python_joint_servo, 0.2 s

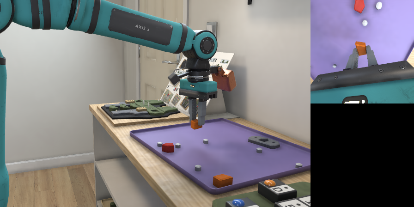R joints -17 0 103 0 76 -16, 630 173 84, 0 0 -100, -54 84 0, 23. Base. Camera 372 -739 333, 14 97 -21, 99 -14 0
arm.servo_j([-0.297, 0.004, 1.804, -0.002, 1.327, -0.273])
arm.gripper.move(0.023)
base.move(0.000, 0.000, 0.000)

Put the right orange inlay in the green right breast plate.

arm.servo_j([-0.409, 0.017, 1.758, 0.001, 1.364, -0.378])
arm.gripper.move(0.013)
